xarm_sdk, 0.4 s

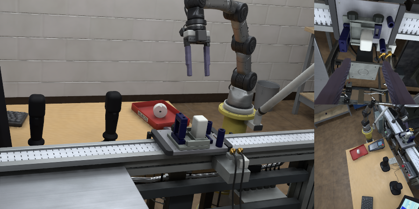R 417 340 427, 0 43 -90, -100 -1 -1, 54. Camera 1083 1571 842, -37 -85 -37, -93 35 12
arm.set_servo_cartesian([416.8, 340.4, 427.2, -179.6, 25.8, -89.4])
arm.set_gripper_position(571)

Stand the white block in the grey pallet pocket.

finish()
